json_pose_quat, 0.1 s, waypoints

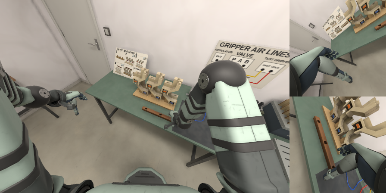R 465 -176 111, 4 -5 -100, 100 8 3, 81, tips 12 -8 104, 18 87 105, 3 87 105, -11 88 102. L 419 334 329, 0 0 -100, -100 0 0, 79, tips 13 7 104, 17 -85 105, 3 -85 106, -11 -86 102. Base. Camera 133 2 728, 67 1 -75, 2 -100 0
{"right": {"position": [0.465, -0.176, 0.111], "rotation": [0.031, 0.680, 0.733, -0.005], "gripper": 0.081, "thumb": [0.012, -0.008, 0.104], "index": [0.018, 0.087, 0.105], "middle": [0.003, 0.087, 0.105], "ring": [-0.011, 0.088, 0.102]}, "left": {"position": [0.419, 0.334, 0.329], "rotation": [0.002, -0.708, 0.707, -0.001], "gripper": 0.079, "thumb": [0.013, 0.007, 0.104], "index": [0.017, -0.085, 0.105], "middle": [0.003, -0.085, 0.106], "ring": [-0.011, -0.086, 0.102]}, "base": [0.000, 0.000, 0.000]}

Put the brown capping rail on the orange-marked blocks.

{"right": {"position": [0.461, -0.174, 0.095], "rotation": [0.001, 0.703, 0.711, 0.002]}, "left": {"gripper": 0.080, "thumb": [0.013, 0.007, 0.105], "index": [0.017, -0.086, 0.106]}}
